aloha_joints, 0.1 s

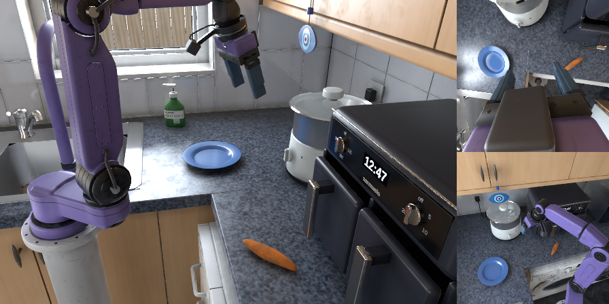R joints 33 -64 -2 94 -5 70 14, 425 93 317, 32 10 -94, 30 -95 0, 81. Camera 231 -672 566, 17 87 -47, 98 -19 0
[0.584, -1.119, -0.039, 1.637, -0.080, 1.215, 0.243, 0.86]

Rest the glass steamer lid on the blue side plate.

[0.635, -1.095, -0.003, 1.633, -0.017, 1.049, 0.044, 0.86]
